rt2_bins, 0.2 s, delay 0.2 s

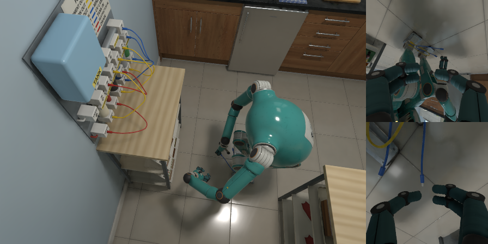R 254 -54 181, 0 2 -100, 69 73 1, 19, tips 0 -18 130, 12 17 131, -12 17 131. L 377 211 361, -54 -45 -71, 71 -70 -9, 26, tips 0 22 129, 12 -21 130, -12 -21 130. Base. Camera 475 748 2109, 7 -48 -88, -99 -15 0

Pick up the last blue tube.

0 120 132 117 129 128 128 218 128 128 128 128 128 128 128 128 128 128 128 128 128 128 128 202 128 128 128 128 128 128 128 128 128 128 128 128
